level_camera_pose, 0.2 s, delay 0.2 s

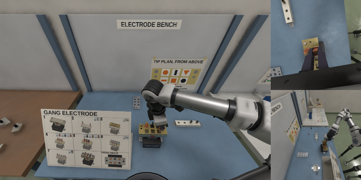R 128 438 275, 30 95 1, 2 1 -100, 11. Base. Camera 629, 0 63 78, 100 0 0
R532609319530595501502501400011 B500500500

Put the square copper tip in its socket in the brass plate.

R523614321530595500498501400000
